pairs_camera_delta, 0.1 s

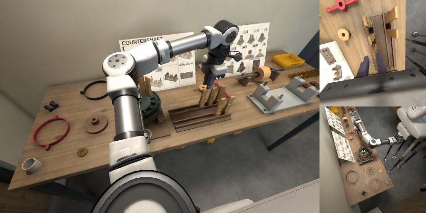R 220 -101 625, 1 65 76, 26 73 -63, 22. Base. Camera 1416, 0 -65 -76

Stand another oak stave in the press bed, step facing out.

position x=+0 y=+12 z=+10 rotation rx=+0.0 ry=-0.4 rz=+1.0 | base forward=+0 left=+0 turn_left=+0.0
